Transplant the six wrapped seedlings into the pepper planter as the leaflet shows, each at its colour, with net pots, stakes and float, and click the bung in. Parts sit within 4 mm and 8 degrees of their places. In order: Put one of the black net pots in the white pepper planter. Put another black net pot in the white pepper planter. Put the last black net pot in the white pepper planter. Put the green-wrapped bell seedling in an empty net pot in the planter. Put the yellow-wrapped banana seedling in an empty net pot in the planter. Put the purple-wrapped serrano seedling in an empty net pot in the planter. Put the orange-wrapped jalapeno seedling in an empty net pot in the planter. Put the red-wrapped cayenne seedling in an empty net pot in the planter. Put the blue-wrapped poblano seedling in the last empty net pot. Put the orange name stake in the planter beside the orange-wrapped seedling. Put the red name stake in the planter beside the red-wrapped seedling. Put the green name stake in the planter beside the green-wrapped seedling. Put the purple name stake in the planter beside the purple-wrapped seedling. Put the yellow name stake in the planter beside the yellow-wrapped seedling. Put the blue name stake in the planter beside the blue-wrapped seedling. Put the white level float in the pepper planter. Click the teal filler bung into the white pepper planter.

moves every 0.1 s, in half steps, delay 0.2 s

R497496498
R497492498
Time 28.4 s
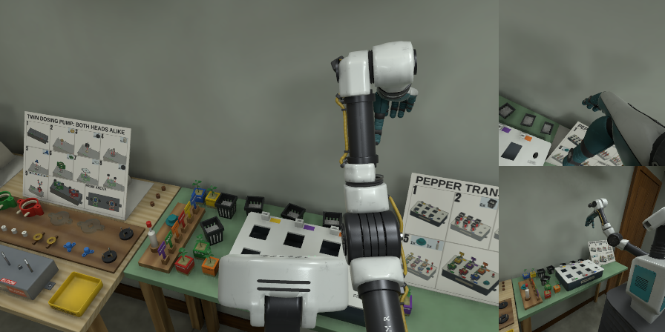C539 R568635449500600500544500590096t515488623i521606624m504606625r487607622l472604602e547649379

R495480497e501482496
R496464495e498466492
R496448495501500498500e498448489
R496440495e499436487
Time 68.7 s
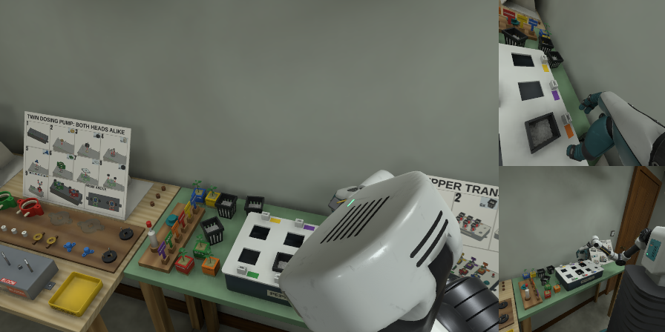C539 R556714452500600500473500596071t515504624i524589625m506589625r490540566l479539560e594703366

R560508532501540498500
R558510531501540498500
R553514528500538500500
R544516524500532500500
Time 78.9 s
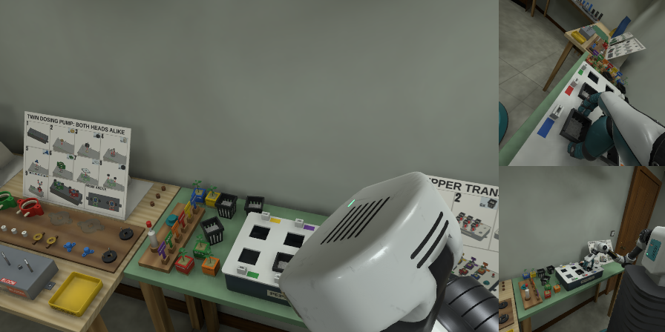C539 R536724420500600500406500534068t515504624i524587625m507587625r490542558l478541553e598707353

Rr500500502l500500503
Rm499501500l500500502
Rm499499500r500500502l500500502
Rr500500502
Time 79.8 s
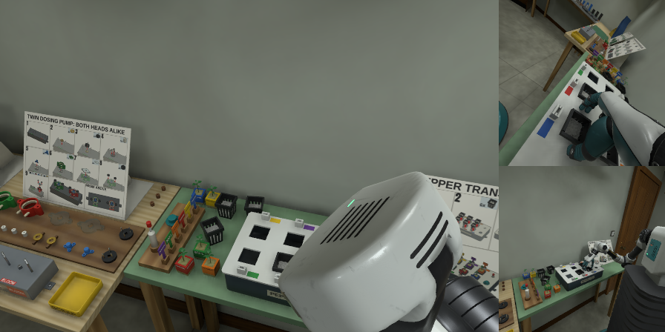C539 R536722420501600500406501533071t515504624i523589625m506591625r490541565l479539559e599706355

R489446553500532500500
R485460569500536500500
R486476577500538500500
R486488579500540500500
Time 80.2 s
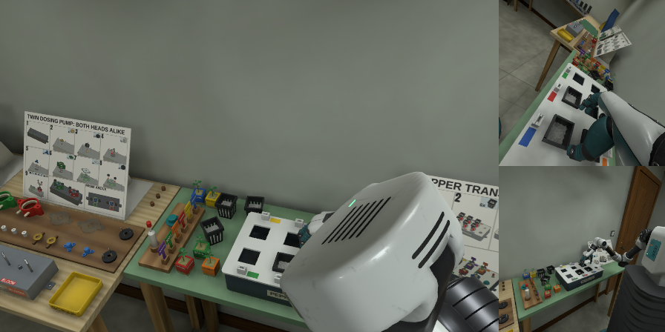C539 R534712429500600500413500549070t515504624i523589625m506589625r490540566l478539559e592706363

R487492582501540498500
R487496582501540498500
R485498581503540499500
R486500579503540499500
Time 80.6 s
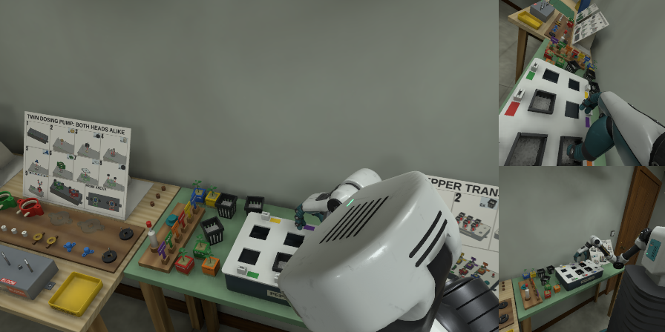C539 R532711443500600499426501568070t515504624i523589625m506589625r490540566l478539559e580706368

R487502575503538499500
R489504567501534498500
R492508552501528498500
R494510534503520499500
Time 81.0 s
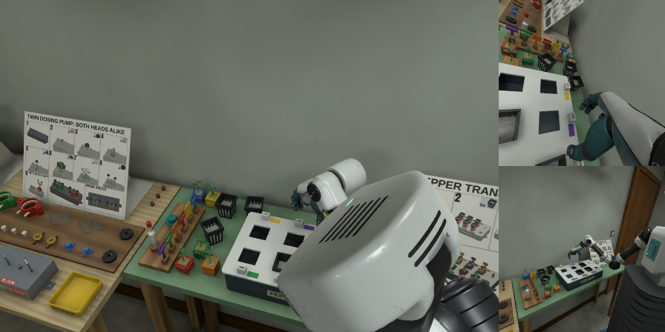C539 R530712460500600499448501586070t515504624i523589625m506589625r490540566l478539559e563703375

R497510519503512499500
hold
hold
hold
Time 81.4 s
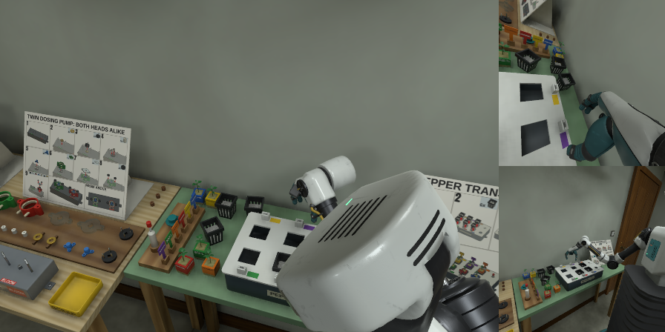C539 R529714465500600499457501590070t515504624i523589625m506589625r490540566l478539559e560702377

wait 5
B501502499
B505508496
R499496497 B510516490
B516525485
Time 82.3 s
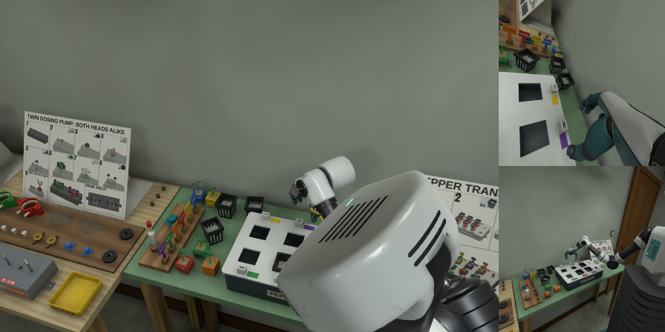C539 R529714465500600500457500590070t515504624i523589625m506589625r490540566l478539559e559702376

B522534480
B527541476
B532548471
B534552469
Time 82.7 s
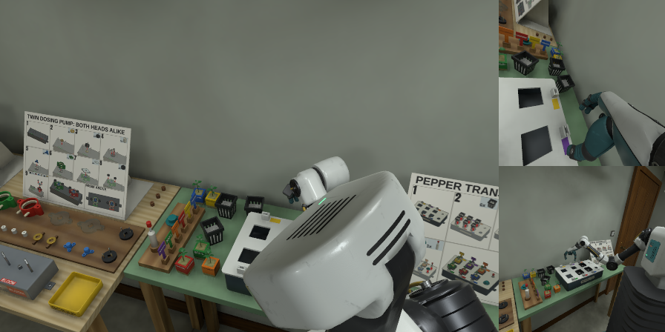C539 R524713466500600500461500592070t515504624i523589625m506589625r490540566l478539559e547702376

B537556466
B540559464
B540560463
B540561464
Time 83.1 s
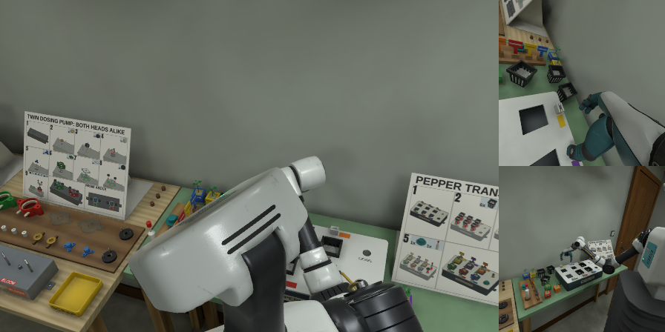C539 R512714469500600500470500595070t515504624i523589625m506589625r490540566l478539559e528702377

B539560465
B537556467
B534551469
B531547471
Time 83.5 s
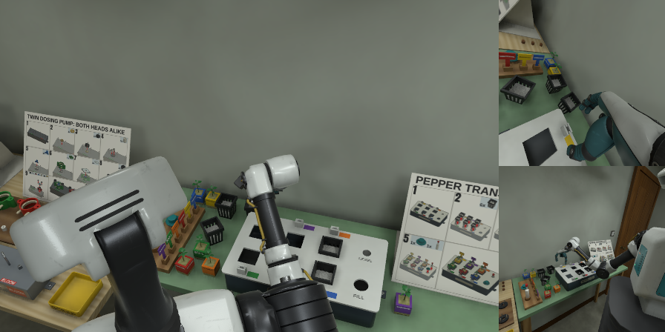C539 R501714473500600500479500598070t515504624i523589625m506589625r490540566l478539559e511702380

B526539476
B521532481
B516524486
B510516490
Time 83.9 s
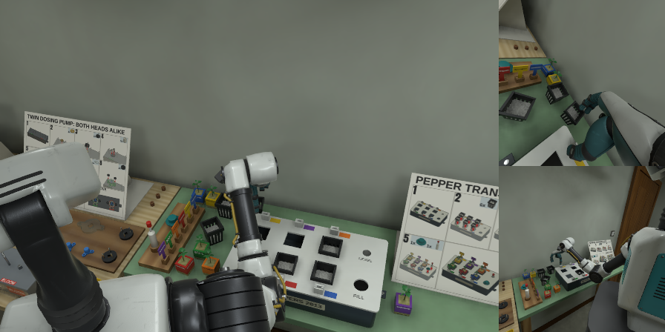C539 R491714478500600500487500599070t515504624i523589625m506589625r490540566l478539559e492702384

hold
hold
hold
hold
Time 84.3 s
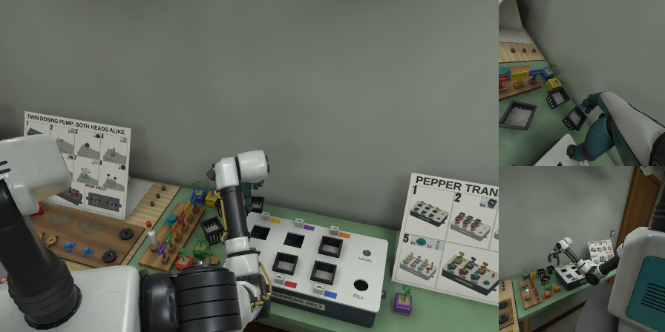C539 R488714480500600500490500599070t515504624i523589625m506589625r490540566l478539559e489702385

hold
hold
hold
hold
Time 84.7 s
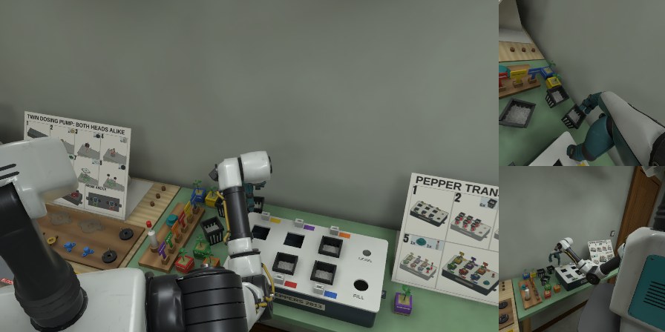C539 R489714479500600500490500599070t515504624i523589625m506589625r490540566l478539559e488702385

hold
R502502508500506500500
R503510521500512500500
R505518537500518500500
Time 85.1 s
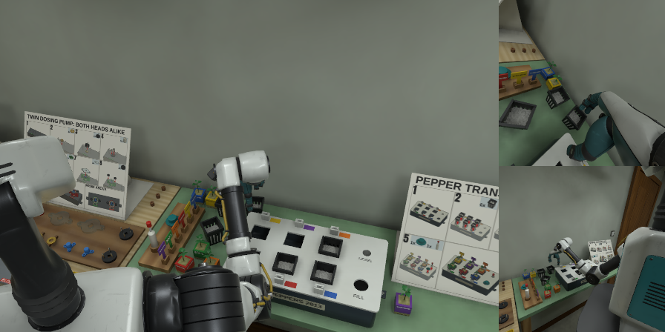C539 R489714479500600500490500599070t515504624i523589625m506589625r490540566l478539559e488702386

R506522545501522498500
R510522547503524499500
R510520543503524499500
R507514533503520499500
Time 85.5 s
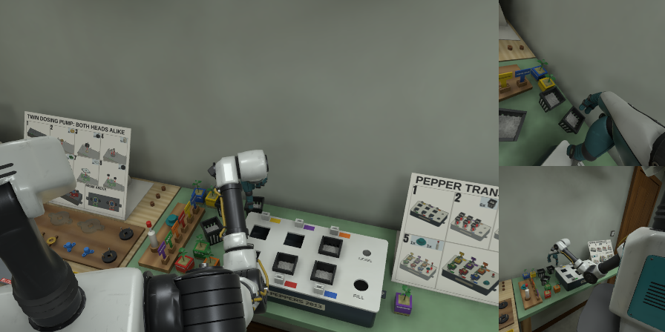C539 R490717486500600499500501600070t515504624i523589625m506589625r490540566l478539559e486699389

R503510524501514498500
R502504516501508498500
R502502508500506500500
hold
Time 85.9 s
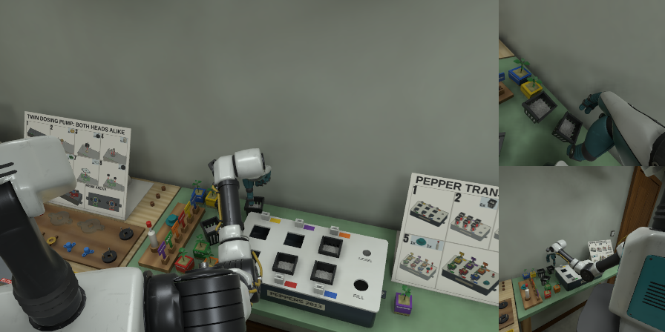C539 R492721493500600500514500599070t515504624i523589625m506589625r490540566l478539559e482696394

hold
hold
R499512497501502498500
R500528500
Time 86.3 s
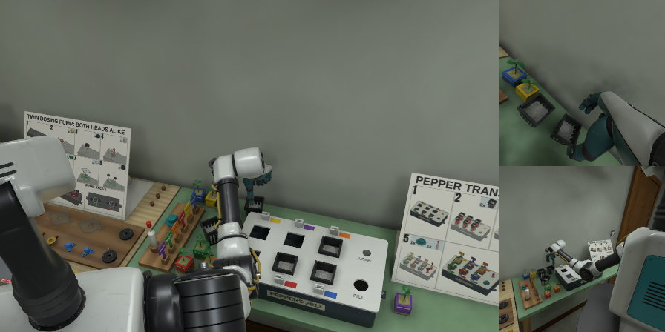C539 R493722494500600500516500599070t515504624i523589625m506589625r490540566l478539559e482695394

R501542498500504500500
R500540500
R499534497
R497524498
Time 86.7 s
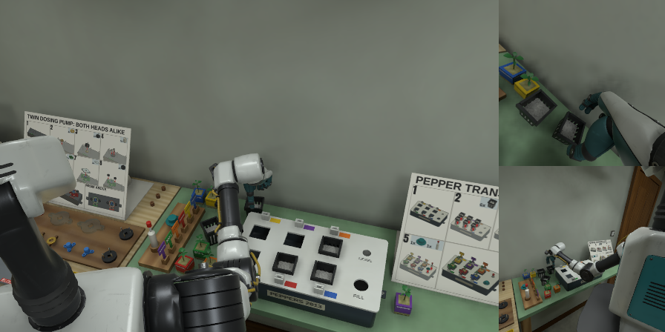C539 R493729495500600500518500598070t515504624i523589625m506589625r490540566l478539559e482696393

R498514496
R498506499
hold
R498498499
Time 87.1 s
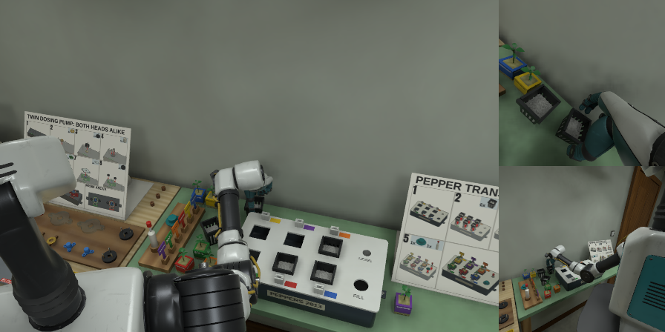C539 R493733495500600500518500598070t515504624i523589625m506589625r490540566l478539559e482697392

hold
Rt500512500i500488500m500488500
hold
Rt500512500i500488500m501488500
Rt500501500i500501500m501500500
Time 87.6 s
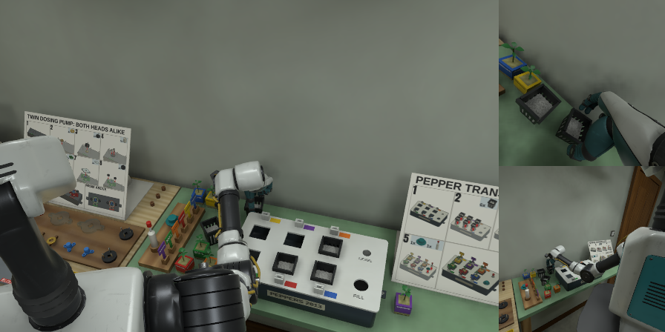C539 R493733495500600500518500598058t515510624i523583625m506583625r490540566l478539559e482697392

Rt501507500i500499500m500499500r500500499l501501499
Rt501513499i500496500m499497499r500500497l501501497
Rt501514498i499494499m499494498
Rt501515498i499491499m500491498r500500497l501500497
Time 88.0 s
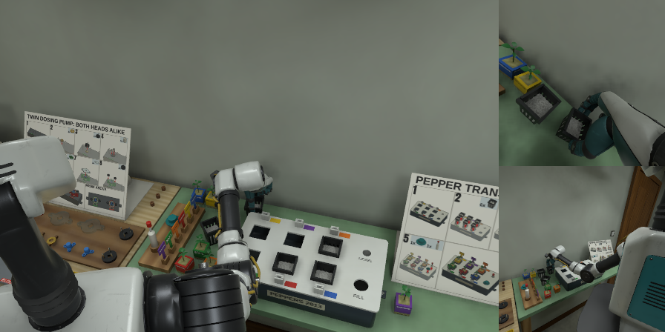C539 R493733495500600500518500598053t515513625i524580626m506581626r490540565l479539559e482697392

Ri499490499r500500497l500500498
Ri500491499l500500498
Rr500500497l500500498
R499494497
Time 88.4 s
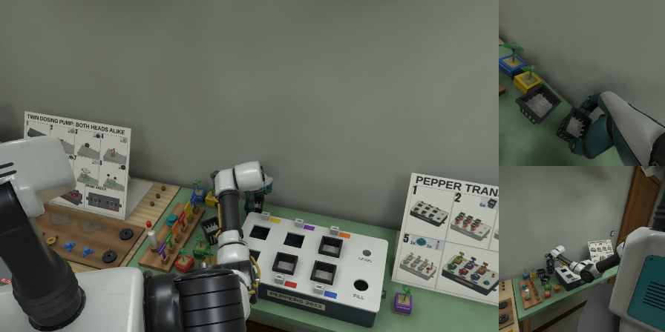C539 R493733495500600500518500598051t515513624i524579625m506580625r490540561l479540555e482697392

R499482497r500501497l500501498
R499464497500496500500
R498442496500486500500
R499426494501476498500r499501499l500501499
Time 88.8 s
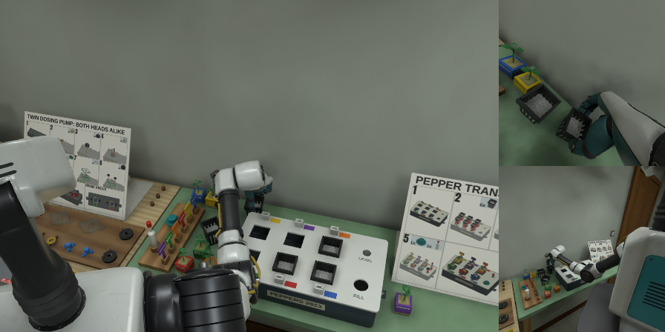C539 R493731495500600500517500598051t515513624i524579625m506580625r491541558l479540552e482697392

R499416487501466498500
R500414481500462500500
R501418472500458500500r500501499l500501499
R502430468499458502500
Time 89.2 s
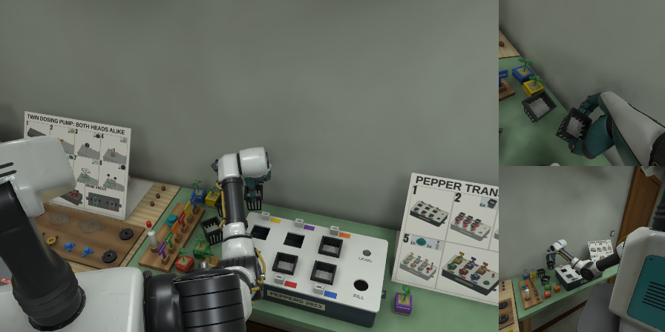C539 R493717493500600501498499600051t515513624i524579625m506579625r490542557l478541552e486695394

R501446462499458502500
R501456458499458502500
R502466453500456500500
R503474452500456500500
